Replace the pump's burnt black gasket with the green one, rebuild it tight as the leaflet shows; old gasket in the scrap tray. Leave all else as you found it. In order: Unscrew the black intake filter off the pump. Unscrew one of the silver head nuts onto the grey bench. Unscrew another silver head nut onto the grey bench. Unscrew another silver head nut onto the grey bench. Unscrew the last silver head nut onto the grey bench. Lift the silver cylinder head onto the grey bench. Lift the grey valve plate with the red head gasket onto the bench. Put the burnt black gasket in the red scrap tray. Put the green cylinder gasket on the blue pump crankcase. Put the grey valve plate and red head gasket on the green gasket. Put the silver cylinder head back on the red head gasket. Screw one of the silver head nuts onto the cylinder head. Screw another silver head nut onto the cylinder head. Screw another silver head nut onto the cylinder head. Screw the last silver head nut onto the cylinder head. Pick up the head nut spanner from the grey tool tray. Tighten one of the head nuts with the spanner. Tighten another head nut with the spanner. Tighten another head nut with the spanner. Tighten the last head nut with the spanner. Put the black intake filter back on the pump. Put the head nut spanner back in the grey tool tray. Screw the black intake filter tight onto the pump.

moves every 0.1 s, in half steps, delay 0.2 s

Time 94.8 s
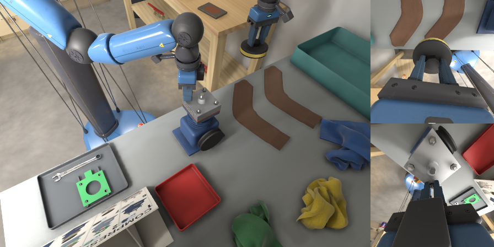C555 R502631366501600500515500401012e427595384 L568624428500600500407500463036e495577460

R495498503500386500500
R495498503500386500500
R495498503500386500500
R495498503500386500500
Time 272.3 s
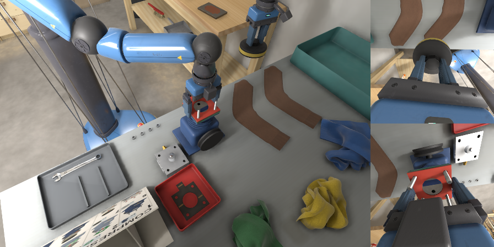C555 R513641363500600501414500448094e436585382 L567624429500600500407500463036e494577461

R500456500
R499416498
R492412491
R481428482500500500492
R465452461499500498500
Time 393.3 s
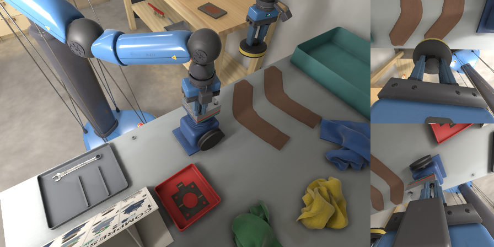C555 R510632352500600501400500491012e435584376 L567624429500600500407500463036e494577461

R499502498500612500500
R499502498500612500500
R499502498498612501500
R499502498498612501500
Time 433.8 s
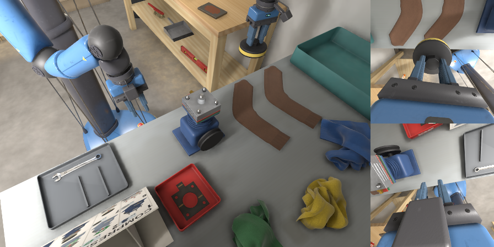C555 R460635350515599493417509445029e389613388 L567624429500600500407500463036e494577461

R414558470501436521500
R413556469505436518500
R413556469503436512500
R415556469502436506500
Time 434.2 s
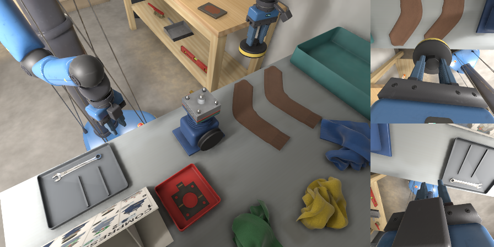C555 R441648343503600499452501412029e379615391 L567624429500600500407500463036e494577461

R417556468499436503500
R418556465498436501500
R418554465498436501500
R416556467498436501500
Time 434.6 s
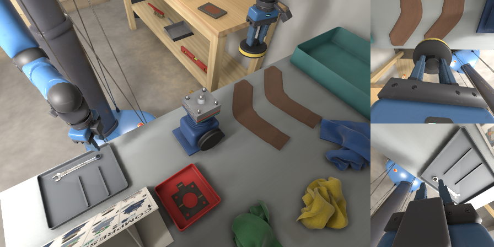C555 R422660336500600501499501400032e371616396 L567624429500600500407500463036e494577461

R418556465497436499503
R421552468497440499500
R449534481498462501500
R483512492498486501500
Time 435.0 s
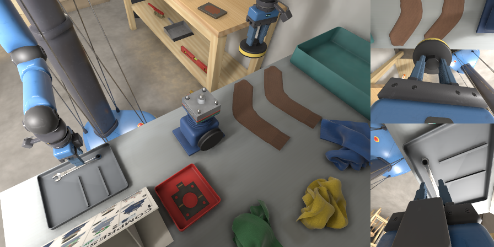C555 R404673329501600501546500411032e369616401 L567624429500600500407500463036e494577461

R499500498498498501503
hold
hold
hold
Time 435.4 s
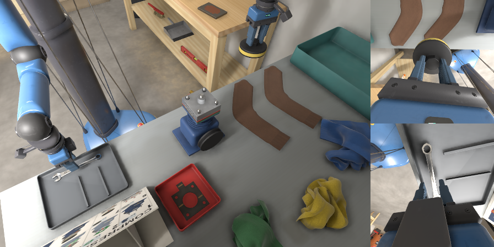C555 R402674328500600500551500414035e369616401 L567624429500600500407500463036e494577461

hold
hold
R501518497500500500493
R502536496
R502534496
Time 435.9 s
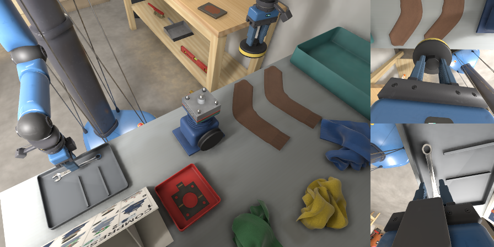C555 R402675328500600500551500414029e369616401 L567624429500600500407500463036e494577461

R502524499
R500512500
hold
hold
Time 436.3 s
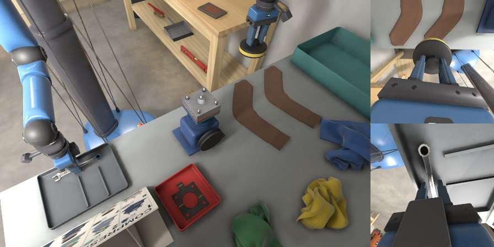C555 R402682328500600500551501414028e369616400 L567624429500600500407500463036e494577461

R498500501500500500472
hold
hold
hold
hold
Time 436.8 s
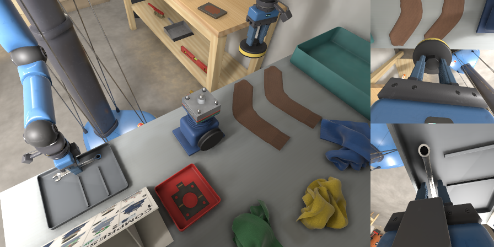C555 R402682327500600500551500414021e369616400 L567624429500600500407500463036e494577461

hold
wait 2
R500474500
R504452502
R524448515500498500500
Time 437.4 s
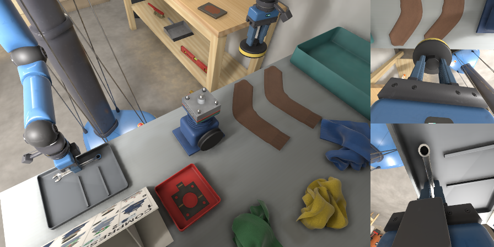C555 R402681328500600500551501414013e369616400 L567624429500600500407500463036e494577461

R547454531500496500500
R568458542500496500500
R579462548502496499500
R586462551502496499500
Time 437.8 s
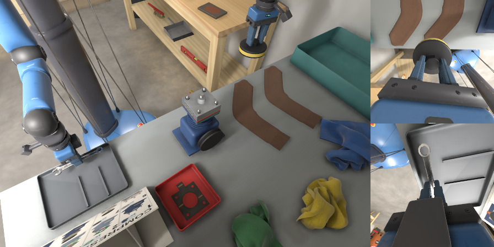C555 R409670332500600500552500415013e368616400 L567624429500600500407500463036e494577461

R586462551502496499500
R586464551502496499500
R586464551502496499500
R586462551501496497500
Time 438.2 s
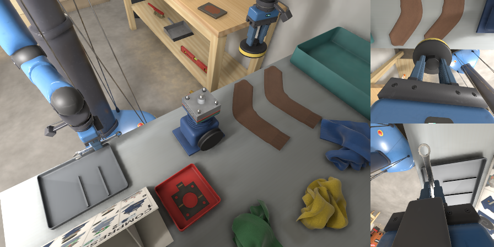C555 R428662343499600500555500417013e372616397 L567624429500600500407500463036e494577461

R587462553502496499500
R587462553500494500500
R586462551
R586464551501496497500
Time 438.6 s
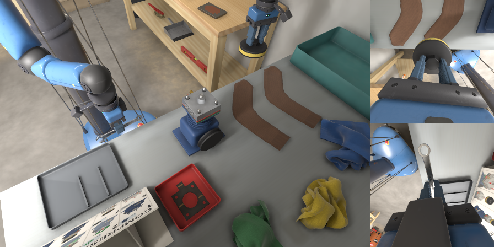C555 R447654355499600500558500418013e381615392 L567624429500600500407500463036e494577461

R586462551502496496500
R586462551501496494500
R586462551499496496500
R586462551499494496500
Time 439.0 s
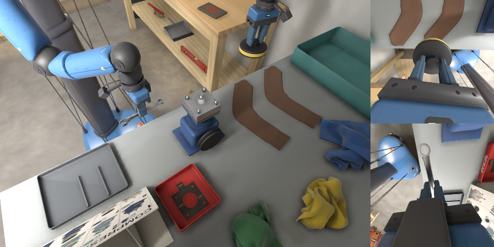C555 R467646366501600500560499420013e396612390 L567624429500600500407500463036e494577461

R586462551
R584462552502496499500
R583462553501496502500
R583462553501496502500
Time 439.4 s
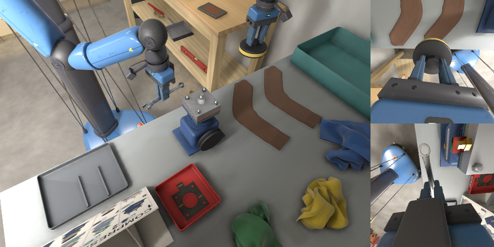C555 R486638378503600499563498422013e412605392 L567624429500600500407500463036e494577461

R583462551501494504500
R583462551
R578464549500496500500
R546476530
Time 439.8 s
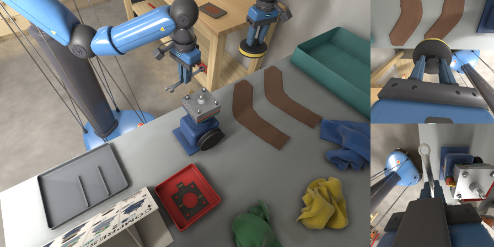C555 R505630389499600500566500425013e431592395 L567624429500600500407500463036e494577461

R513490508
hold
hold
hold
